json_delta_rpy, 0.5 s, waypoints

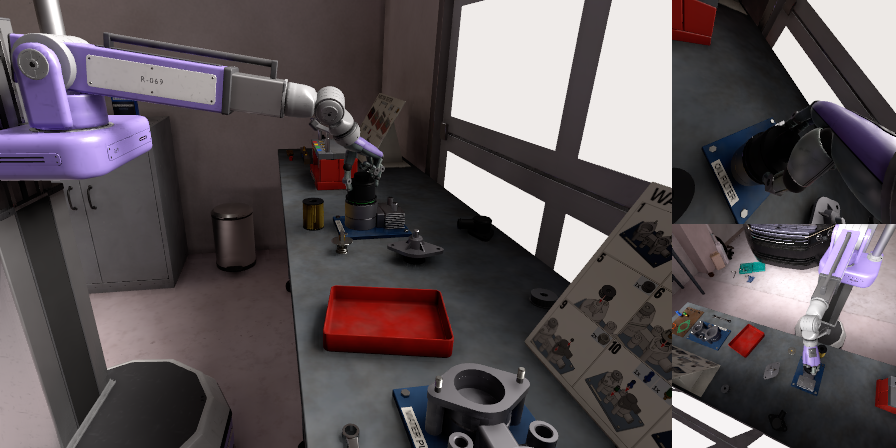R 700 85 125, 0 -1 -100, 83 56 -1, 64, tips 15 7 122, 23 87 123, 5 86 123, -8 29 64, -17 31 57. Camera 595 -965 431, 3 93 -37, 100 -3 0

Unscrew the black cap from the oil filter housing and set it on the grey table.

{"arm": {"position": {"x": -2.0, "y": 1.6, "z": 0.1}, "rotation": {"roll": 0.7, "pitch": 0.1, "yaw": 59.3}, "grip": 0.53, "thumb": {"thumb_x": 4.1, "thumb_y": 25.5, "thumb_z": -3.9}, "index": {"index_x": -0.7, "index_y": -17.4, "index_z": 0.0}, "middle": {"middle_x": 1.3, "middle_y": -15.2, "middle_z": -2.0}, "ring": {"ring_x": -0.2, "ring_y": -0.2, "ring_z": -0.7}, "little": {"little_x": 0.5, "little_y": 0.0, "little_z": 1.3}}}
